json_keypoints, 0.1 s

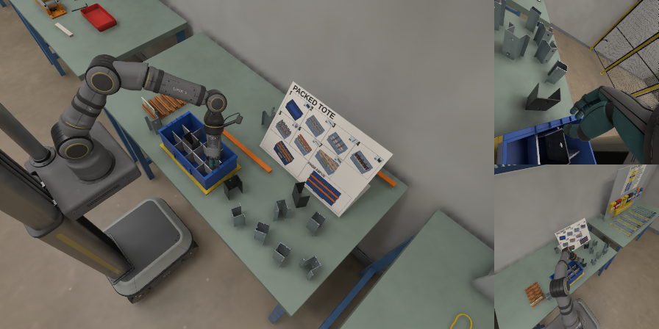R 385 -309 144, 4 3 -100, -79 -62 -5, 20, tips 12 23 105, 18 55 105, 3 56 106. Base. Camera 78 -789 1031, 36 38 -85, 74 -68 0
{"arm": {"points": [379.9, -312.7, 263.7, 400.5, -296.3, 144.9, 369.1, -320.8, 142.8], "thumb": [12.4, 23.1, 104.6], "index": [17.7, 55.3, 105.0], "middle": [3.1, 55.9, 105.5]}, "base": [0.0, 0.0, 0.000]}

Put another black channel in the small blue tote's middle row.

{"arm": {"points": [380.6, -323.8, 264.5, 398.7, -305.9, 145.6, 371.4, -335.1, 143.8], "thumb": [12.5, 23.3, 104.6], "index": [17.6, 54.9, 105.0], "middle": [3.2, 56.0, 105.5]}, "base": [0.2, 0.1, 0.000]}
